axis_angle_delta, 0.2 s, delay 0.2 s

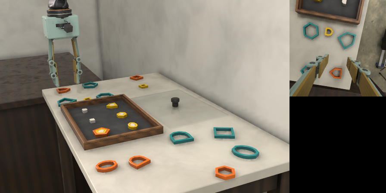R 889 240 74, -1 -1 -100, -100 -4 1, 65. Camera 647 -1132 459, 36 87 -33, 92 -39 -3

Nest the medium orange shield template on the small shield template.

position: -0.3 7.0 -1.8; rotation: 0.67 -0.46 0.58 0.9
